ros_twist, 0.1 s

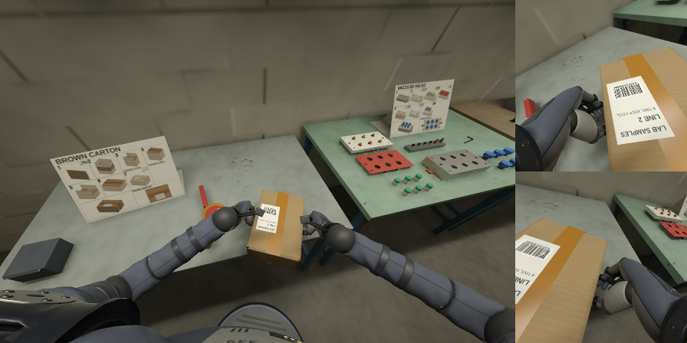R 460 -123 855, 1 33 -94, 98 -19 -5, 18, tips 17 29 124, 21 62 126, 4 63 125, -12 64 122, -28 66 109. L 464 86 856, 0 -33 -95, -99 -16 5, 19, tips 13 -31 124, 22 -66 126, 4 -63 125, -12 -64 122, -28 -66 109. Base. Head 9 47. Camera 129 13 1511, 67 11 -73, 16 -99 0

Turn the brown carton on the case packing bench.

right_twist: {linear: {x: -0.038, y: -0.016, z: 0.000}, angular: {x: 0.00, y: 0.00, z: 0.00}}
right_gripper: {position: 0.029}
right_thumb: {thumb_x: -0.010, thumb_y: 0.000, thumb_z: 0.000}
right_index: {index_x: 0.000, index_y: 0.000, index_z: 0.000}
right_middle: {middle_x: 0.000, middle_y: 0.000, middle_z: 0.000}
right_ring: {ring_x: 0.000, ring_y: 0.000, ring_z: 0.000}
right_little: {little_x: 0.000, little_y: 0.000, little_z: 0.000}
left_twist: {linear: {x: -0.028, y: -0.004, z: -0.001}, angular: {x: 0.00, y: 0.00, z: 0.00}}
left_gripper: {position: 0.018}
left_thumb: {thumb_x: 0.011, thumb_y: 0.002, thumb_z: 0.000}
left_index: {index_x: -0.010, index_y: 0.002, index_z: -0.001}
left_middle: {middle_x: 0.000, middle_y: 0.000, middle_z: 0.000}
left_ring: {ring_x: 0.000, ring_y: 0.000, ring_z: 0.000}
left_little: {little_x: 0.000, little_y: 0.000, little_z: 0.000}
cmd_vel: {linear: {x: 0.000, y: 0.000}, angular: {z: 0.00}}
head: {pan: 0.00, tilt: 0.00}
